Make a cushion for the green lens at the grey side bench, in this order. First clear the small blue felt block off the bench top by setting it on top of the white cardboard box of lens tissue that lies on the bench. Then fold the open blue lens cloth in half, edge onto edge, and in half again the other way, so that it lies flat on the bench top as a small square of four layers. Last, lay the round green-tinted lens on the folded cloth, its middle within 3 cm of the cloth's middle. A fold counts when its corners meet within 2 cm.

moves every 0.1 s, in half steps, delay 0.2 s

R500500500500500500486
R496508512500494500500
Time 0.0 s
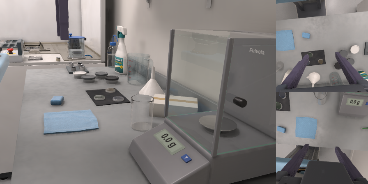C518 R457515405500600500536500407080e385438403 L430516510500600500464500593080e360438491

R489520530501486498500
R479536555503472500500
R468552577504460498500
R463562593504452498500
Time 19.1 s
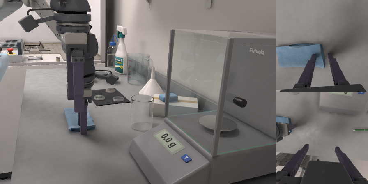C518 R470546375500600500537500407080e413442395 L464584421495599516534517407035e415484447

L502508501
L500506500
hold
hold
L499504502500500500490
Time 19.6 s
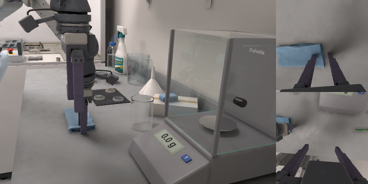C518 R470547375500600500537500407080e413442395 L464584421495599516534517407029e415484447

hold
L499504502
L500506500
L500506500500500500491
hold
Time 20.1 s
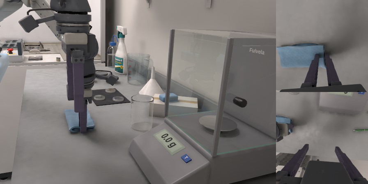C518 R470546375500600500537500407080e413442395 L464584421495599516534517407017e415484447

L499508502500500500495
L499508502500500500495
L500508500
hold
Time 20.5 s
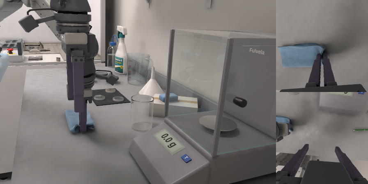C518 R470546375500600500537500407080e413442395 L464584421495598517534517407006e415484447

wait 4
L494488513494500501500
L490466525490500500500
L484450541484498497500
L480442550481500495500
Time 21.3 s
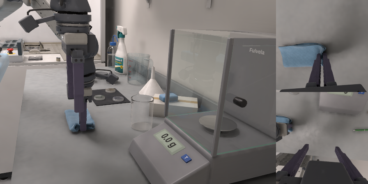C518 R470547375500600500537500407080e413442395 L463582423495599514534515407005e414481449

L476448558479500494500
L474456564479500494500
L472470570478500492500
L472484573478500492500
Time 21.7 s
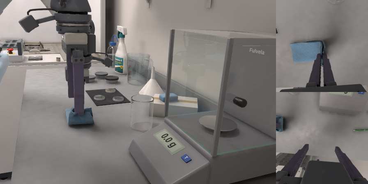C518 R470546375500600500537500407080e413442395 L459573432499600502534503406005e409466460

L474498569479500491500
L478510562481498492500
L481520552484498495500
L484528541485500496500
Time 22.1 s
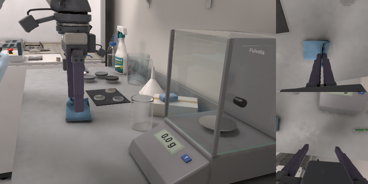C518 R470546375500600500537500407080e413442395 L455572444504599489534489407005e404457470

L489536527488500496500
L493540515491500495500
L496530507494500498500
hold
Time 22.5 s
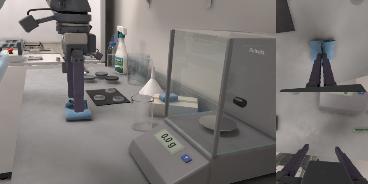C518 R470546375500600500537500407080e413442395 L453577450506598481534480408005e405457475

hold
hold
hold
L503500500500510500500
L506500499500520500500
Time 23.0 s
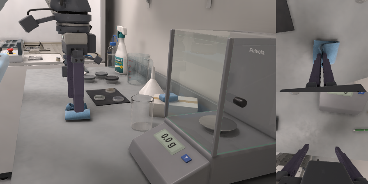C518 R470546375500600500537500407080e413442395 L453579450507598480534479408005e406458475

L508498499500526500500
L508498499503526500500
L506498499
hold
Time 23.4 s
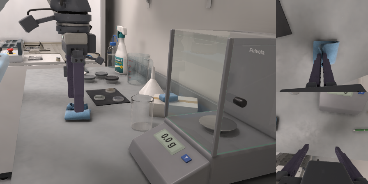C518 R470546375500600500537500407080e413442395 L454579450504598480523479405005e407459475

hold
L500500500500502500500
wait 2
L500498500500500500517
hold
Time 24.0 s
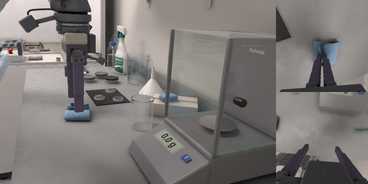C518 R470546375500600500537500407080e413442395 L454579450503598481518481404005e408459475

hold
hold
hold
hold
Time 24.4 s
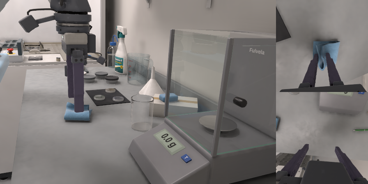C518 R470546375500600500537500407080e413442395 L454579450503598481518481404022e408459475

L500498503
L496490520504502501500
L493476541510502503538
L496456556515498504500
L501442565515494504500
L519452585513480506500
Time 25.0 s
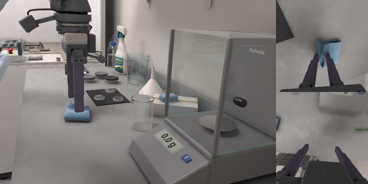C518 R470546375500600500537500407080e413442395 L454576454502599484517484403049e406457477

L532474609512464504500
L544492623511456506500
L546502628510454503500
L546516620510454503500
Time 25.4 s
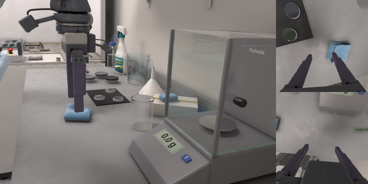C518 R470547375500600500537500407080e413442395 L457569470501600492531492405060e405455484

L539530607510458503500
L527544574506472502500
L514548543504486501500
L506536518
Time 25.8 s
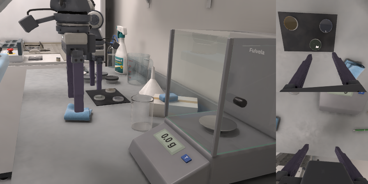C518 R470546375500600500537500407080e413442395 L465572490500600497555498417060e411460492

hold
L502506501
hold
hold
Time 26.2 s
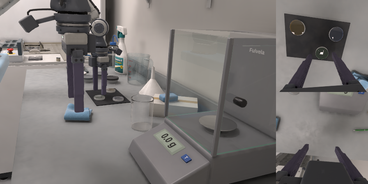C518 R470546375500600500537500407080e413442395 L466578494500600498558499419060e414463493

L498480490500506500500
L493460477500514500470
L488444449501526498500
L481444422501536498500
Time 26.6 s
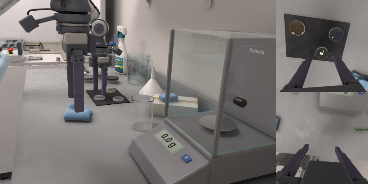C518 R470546375500600500537500407080e413442395 L466577494500600499558499418060e413463492

L476460400500540500500
L472480389500540500500
L471496384500538500500
L471502381500538500500
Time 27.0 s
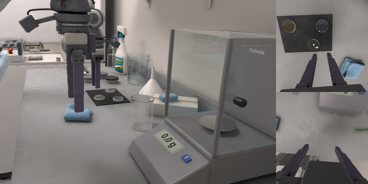C518 R470546375500600500537500407080e413442395 L463568479500600499539499408030e406456484

L471508384500540500500
L473514393500538500500
L482526421500526500500
L488534451
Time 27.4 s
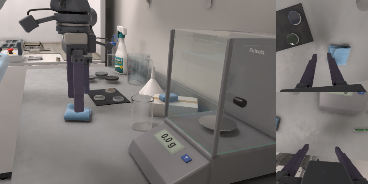C518 R470546375500600500537500407080e413442395 L458569459500600500516500401030e404457474

L495528478
hold
hold
hold
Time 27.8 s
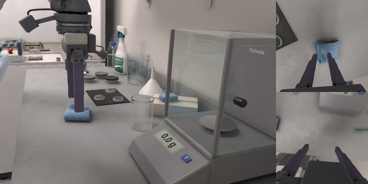C518 R470546375500600500537500407080e413442395 L456573451500600500507500400030e406459470

L503514497490502500496
L507530495482502500500
L505538497483502499500
L504536498
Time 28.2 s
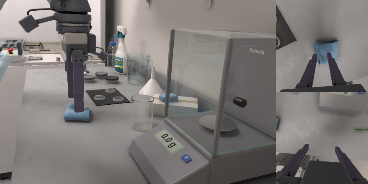C518 R470546375500600500537500407080e413442395 L456575450500600497507497400026e407460471

L501524498
hold
hold
hold
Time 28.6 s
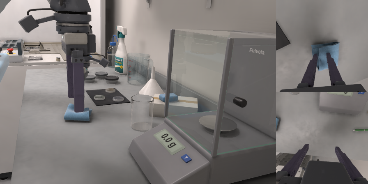C518 R470546375500600500537500407080e413442395 L456580450501600491506491401026e410462471

L500500500500500500490
L500500500500500500490
hold
hold
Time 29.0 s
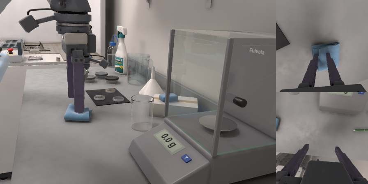C518 R470546375500600500537500407080e413442395 L456581450501600491506491401016e410462471

L500500500500500500493
hold
hold
hold
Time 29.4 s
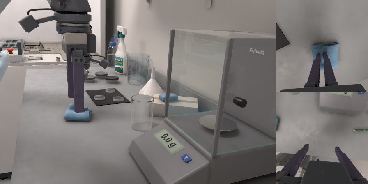C518 R470546375500600500537500407080e413442395 L456581450501600491506491401009e410462471

L500500500500500500497
hold
hold
hold
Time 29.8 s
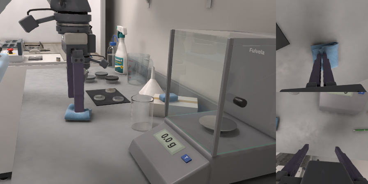C518 R470546375500600500537500407080e413442395 L456581449501600491506491401005e410462471

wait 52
L502494507504498501500
L503490513512498502500
L505490519514498501500
L505494522514498501500
L505498519510500500500
L502500510506500499500
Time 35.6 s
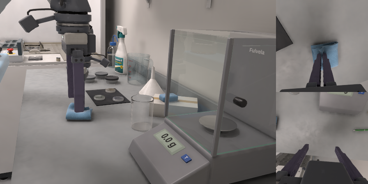C518 R470546375500600500537500407080e413442395 L457579451500600496507496400005e410462470

hold
hold
hold
L499498502500500500511
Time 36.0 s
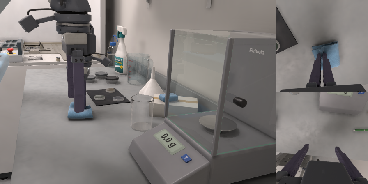C518 R470546375500600500537500407080e413442395 L458579454500600500507500400005e410462470

L498500506
L497500510
L499500514
L496498520
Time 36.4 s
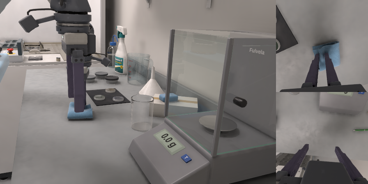C518 R470546375500600500537500407080e413442395 L457579454500600500507500400016e410462470

L495494525500500500540
L495482525500500500540
L498466519500500500515
L500454510
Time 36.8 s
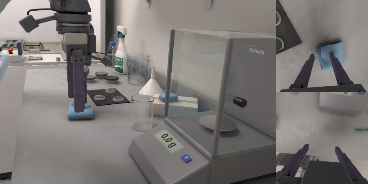C518 R470546375500600500537500407080e413442395 L457578458500600500507500400056e409461473

L499454502
L500466497
hold
hold
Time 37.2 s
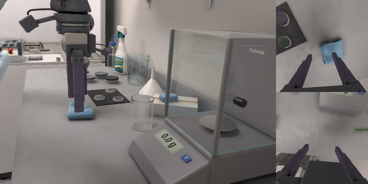C518 R470546375500600500537500407080e413442395 L457571459500600500508500400060e405457475

hold
hold
L506500521500490500500
L513500544500480500500
L521500576500466500500
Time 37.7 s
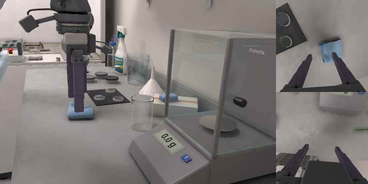C518 R470546375500600500537500407080e413442395 L457570460500600500509500400060e405457475

L525500595500456500500
L528500611500450500500
L529502614500448500500
L528510608502448501500
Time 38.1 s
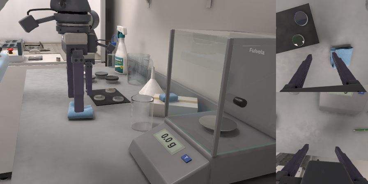C518 R470546375500600500537500407080e413442395 L461570475500600500532500405060e407457482

L524522594502452501500
L517534568502468501500
L510540539
L505530517
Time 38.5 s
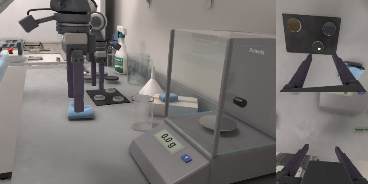C518 R470546375500600500537500407080e413442395 L465573491499600500557500418060e411460491

hold
hold
hold
L498514499
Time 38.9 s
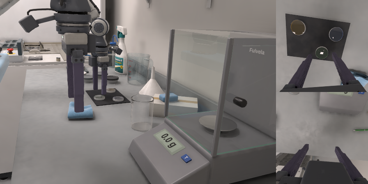C518 R470546375500600500537500407080e413442395 L466577494499600500559501419060e414463492

L498528499500500497500
L498536499
L498534499
L500524500
hold
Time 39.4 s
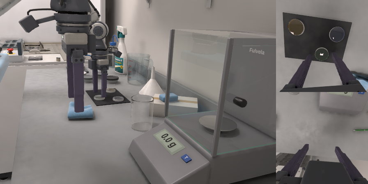C518 R470546375500600500537500407080e413442395 L466581493500600500559500419060e415464492

hold
L500500500
L500500500500500500474
hold
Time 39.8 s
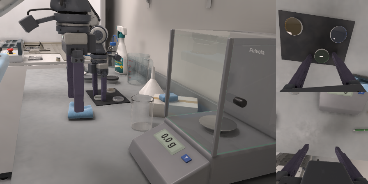C518 R470546375500600500537500407080e413442395 L466584493500600500559500419060e416466492

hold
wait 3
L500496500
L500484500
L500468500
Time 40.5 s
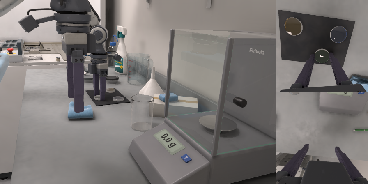C518 R470546375500600500537500407080e413442395 L466584493500600500559500419043e416466492

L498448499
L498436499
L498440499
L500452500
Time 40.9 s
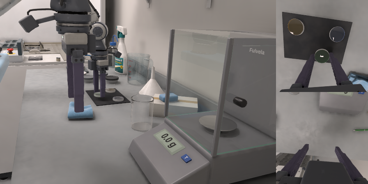C518 R470546375500600500537500407080e413442395 L466578493501600500559500419043e413462492

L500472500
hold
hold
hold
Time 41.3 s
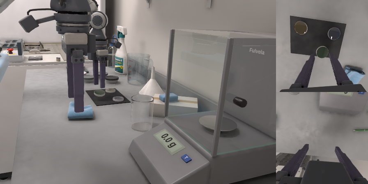C518 R470546375500600500537500407080e413442395 L466570493500600500559500419034e410459492

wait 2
L500514500500500500526
L500528500
L500538500
L500536500
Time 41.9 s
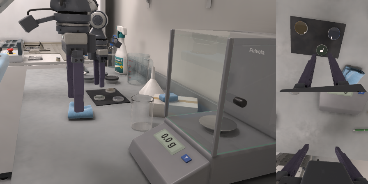C518 R470546375500600500537500407080e413442395 L466571493500600500559500419049e410459492

L500526500
hold
hold
hold
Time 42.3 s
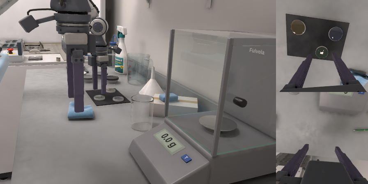C518 R470546375500600500537500407080e413442395 L466577493500600500559500419060e413462492

hold
L500512500
L500526500
L500536500
L500534500
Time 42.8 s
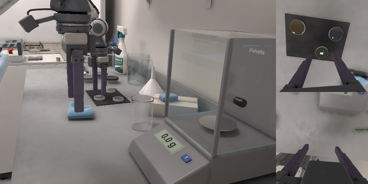C518 R470546375500600500537500407080e413442395 L466578493500600500559500419060e413462492

L500524500
hold
hold
hold
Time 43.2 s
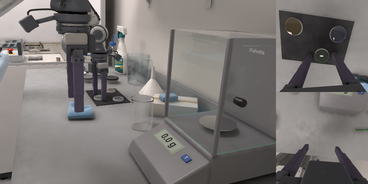C518 R470546375500600500537500407080e413442395 L466584493500600500559500419060e416466492

L500500500499498502474
hold
hold
hold
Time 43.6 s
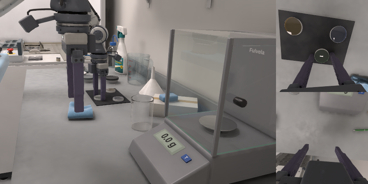C518 R470546375500600500537500407080e413442395 L466584493500600500559500419043e416466492

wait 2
L500498500
L500484500
L500468500
L500448500
L500438500
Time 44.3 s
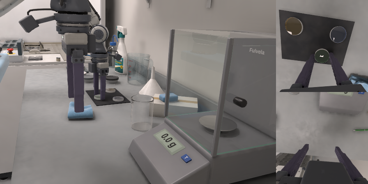C518 R470546375500600500537500407080e413442395 L466582493500600499559500420043e415465492

L500440500
L500452500
L500472500
hold
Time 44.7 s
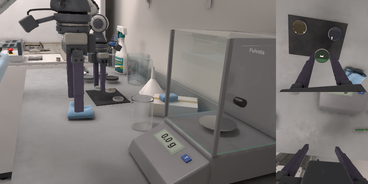C518 R470546375500600500537500407080e413442395 L466572493500600499559500420043e411460492

L500496500
hold
hold
L495498475
L488498449
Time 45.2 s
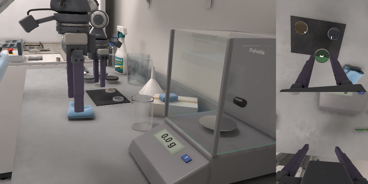C518 R470546375500600500537500407080e413442395 L466570493500600499559500420043e410459492

L481496415503502500500
L476494393
L475494379
L473496375
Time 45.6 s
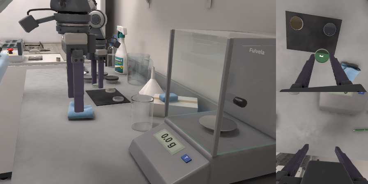C518 R470546375500600500537500407080e413442395 L464570484500600500559500419043e408458485

L473502375
L474510380
L481532407
L485550439
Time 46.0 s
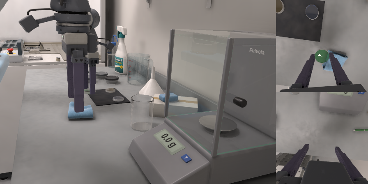C518 R470546375500600500537500407080e413442395 L459569462500600501559501419043e406458474

L491554470
L497544487
L500526497
hold
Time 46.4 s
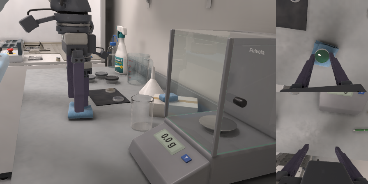C518 R470546375500600500537500407080e413442395 L457577451500600501559501419043e409462469

hold
hold
L500498500500500500512
L500494500
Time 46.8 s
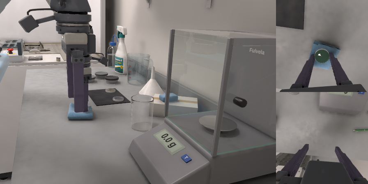C518 R470546375500600500537500407080e413442395 L457580451500600501559501419043e410463469

L500492500
L500488500
L500474500
L500458500500500500526
